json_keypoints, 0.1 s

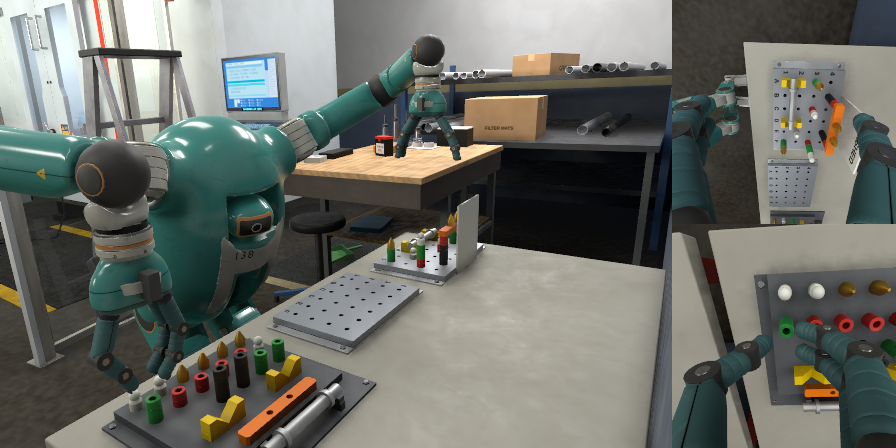R 427 -483 79, -1 -1 -100, 0 100 -1, 20, tips 0 -19 145, 12 18 147, -12 18 147. L 416 330 226, 0 -1 -100, 100 -3 0, 126, tips 0 75 145, 12 -74 147, -12 -74 147. Base. Camera 908 -757 390, -56 78 -27, 82 57 -4
{"right": {"points": [427.8, -481.8, 198.5, 426.9, -503.4, 78.8, 426.9, -463.2, 78.3], "thumb": [0.0, -19.3, 145.4], "index": [11.5, 18.1, 146.6], "middle": [-11.5, 18.1, 146.6]}, "left": {"points": [416.1, 330.5, 346.1, 489.4, 327.8, 226.2, 343.4, 331.9, 225.9], "thumb": [0.0, 75.1, 145.4], "index": [11.5, -74.0, 146.6], "middle": [-11.5, -74.0, 146.6]}, "base": [0.0, 0.0, 0.000]}

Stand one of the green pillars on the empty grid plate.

{"right": {"points": [427.6, -481.7, 192.5, 426.9, -503.7, 72.8, 427.0, -462.9, 72.3], "thumb": [0.0, -19.3, 145.2], "index": [11.5, 18.7, 146.7], "middle": [-11.5, 18.7, 146.7]}, "left": {"points": [415.8, 332.8, 346.6, 489.3, 331.8, 226.9, 343.2, 333.5, 226.4]}, "base": [0.0, -0.1, 0.000]}
